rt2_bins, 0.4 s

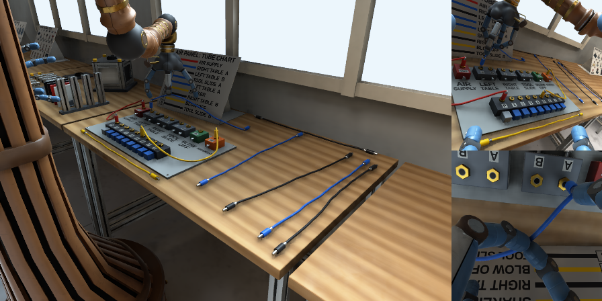R 544 133 117, -4 3 -100, 60 80 0, 0, tips 0 -9 165, 80 0 179, 0 8 166, -116 0 177. L 123 298 244, 84 -55 2, -19 -26 95, 195, tips 0 110 179, 110 0 179, 0 -109 179, -109 0 179. Camera -220 -1006 505, 63 64 -44, 72 -70 0

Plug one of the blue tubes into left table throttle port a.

0 127 128 129 128 128 128 255 128 128 128 128 128 128 128 128 128 128 128 128 128 128 128 128 128 128 0 128 128 128 128 128 128 128 128 128 128 128 128
